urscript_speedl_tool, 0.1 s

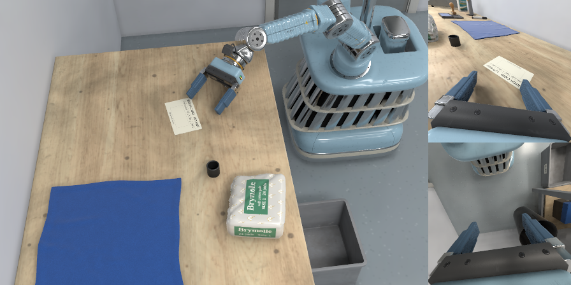R 67 1071 1732, 0 100 0, 8 0 -100, 94. L -77 1051 1060, -60 37 -71, -75 4 66, 94. Camera 1971, -4 76 65, 100 5 0

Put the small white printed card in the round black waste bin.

speedl(in_tool([0.000, 0.000, 0.000, 0.00, 0.00, 0.00]), a=5) # right
rq_move(0) # right
speedl(in_tool([-0.009, -0.015, -0.020, 0.00, 0.00, 0.00]), a=5) # left
rq_move(0) # left
